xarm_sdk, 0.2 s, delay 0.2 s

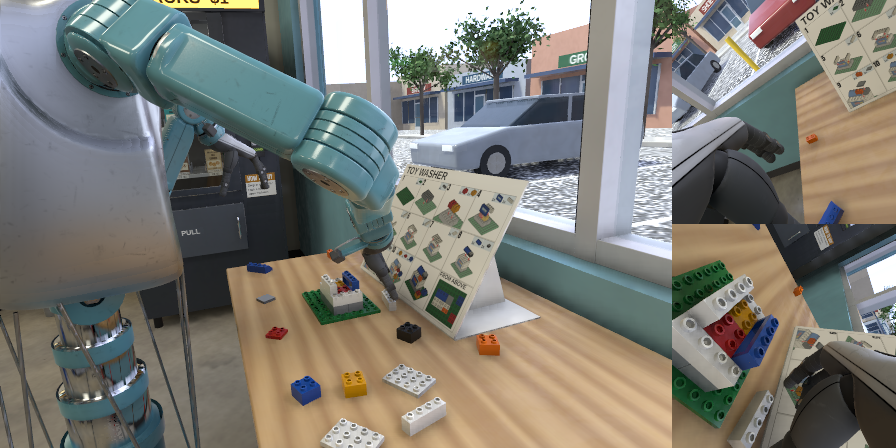R 498 -258 46, 30 -18 -94, 56 83 2, 55, tips 15 -1 124, 15 94 126, 6 43 74. L 396 104 242, 0 0 -100, -100 0 0, 96, tips 15 12 123, 21 -106 124, 4 -106 125. Base. Camera -122 -809 385, 65 73 -24, 74 -67 -7
right.set_servo_cartesian([498.0, -258.1, 46.4, 178.7, 20.4, 145.3])
right.set_gripper_position(483)
right.move_thumb(14.9, -0.9, 124.5)
right.move_index(15.0, 93.7, 125.6)
right.move_middle(6.1, 43.4, 74.4)
left.set_servo_cartesian([396.4, 103.6, 242.4, 180.0, 0.0, -90.0])
left.set_gripper_position(850)
left.move_thumb(15.2, 12.0, 123.1)
left.move_index(21.2, -105.7, 124.2)
left.move_middle(4.1, -106.2, 125.3)
base.move(0.0, 0.0, 0.0)

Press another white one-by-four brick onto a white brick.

right.set_servo_cartesian([498.9, -256.9, 27.3, 178.7, 20.4, 144.9])
right.set_gripper_position(477)
right.move_thumb(15.0, -0.4, 124.4)
right.move_index(15.0, 94.0, 125.5)
right.move_middle(6.1, 43.3, 74.7)
left.set_servo_cartesian([396.4, 103.5, 242.6, 180.0, 0.0, -90.0])
base.move(0.1, 0.2, 0.0)
